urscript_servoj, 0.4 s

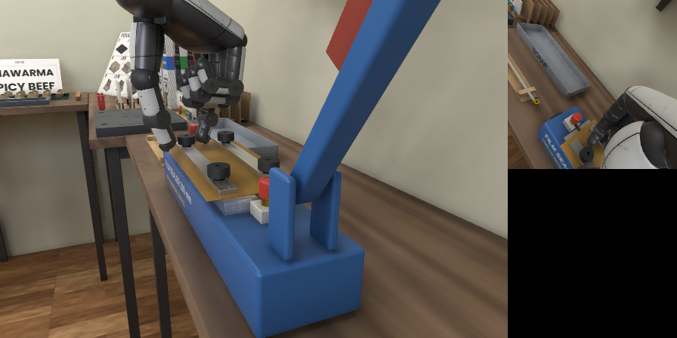R joints 16 -15 110 8 68 -68, 517 -27 100, -2 0 -100, 92 40 -1, 18, tips 21 38 176, 21 94 179, 9 61 105, -14 57 94, -30 56 85. Torso joints 203. Base. Camera 411 -507 205, 37 88 -31, 92 -39 0
servoj([0.2832, -0.2539, 1.9257, 0.1430, 1.1898, -1.1792])
rq_move(221)
set_thumb([0.021, 0.038, 0.176])
set_index([0.021, 0.094, 0.179])
set_middle([0.009, 0.061, 0.105])
set_ring([-0.014, 0.057, 0.094])
set_little([-0.030, 0.056, 0.085])
set_torso([0.203])
set_base([0.000, 0.000, 0.0000])

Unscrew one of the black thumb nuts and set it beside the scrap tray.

servoj([0.1296, -0.3575, 2.0135, -0.1907, 0.9870, -0.3858])
set_thumb([0.021, 0.039, 0.177])
set_index([0.021, 0.093, 0.178])
set_middle([0.008, 0.062, 0.105])
set_ring([-0.014, 0.057, 0.093])
set_base([0.000, 0.000, -0.0004])
